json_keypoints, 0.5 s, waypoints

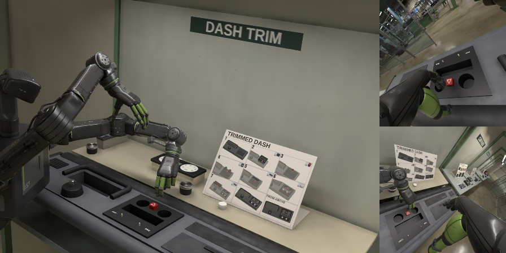R 421 71 385, 0 0 -100, 100 0 0, 96, tips 15 -12 123, 21 106 124, 4 106 125, -13 107 122, -28 104 102. L 530 213 67, -1 -1 -100, 10 100 -2, 49, tips 15 -15 125, 24 -79 126, 6 -79 125, -10 -39 64, -22 -39 58. Base. Camera 782 -1330 887, -10 94 -33, 99 13 8
{"right": {"points": [421.4, 71.3, 504.5, 363.2, 71.0, 384.6, 479.2, 71.0, 384.5], "thumb": [14.9, -11.9, 123.1], "index": [21.1, 105.6, 124.2], "middle": [3.9, 106.2, 125.3], "ring": [-12.6, 106.7, 121.6], "little": [-28.2, 104.3, 102.2]}, "left": {"points": [532.1, 214.6, 187.3, 533.7, 247.2, 66.8, 527.1, 178.7, 67.9], "thumb": [15.3, -15.1, 124.5], "index": [23.6, -79.0, 125.6], "middle": [6.3, -78.9, 125.2], "ring": [-10.1, -39.2, 64.2], "little": [-21.6, -39.0, 58.4]}, "base": [0.0, 0.0, 0.000]}

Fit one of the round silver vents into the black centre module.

{"right": {"points": [421.1, 70.8, 504.6, 363.1, 70.7, 384.6, 479.1, 70.7, 384.6]}, "left": {"points": [555.1, 268.4, 188.7, 540.6, 303.5, 68.4, 567.5, 230.5, 69.1], "thumb": [15.2, -9.4, 124.5], "index": [23.6, -83.8, 125.6], "middle": [6.3, -84.0, 125.2], "ring": [-10.1, -39.9, 65.9], "little": [-21.4, -38.9, 59.0]}, "base": [0.0, -0.2, 0.000]}
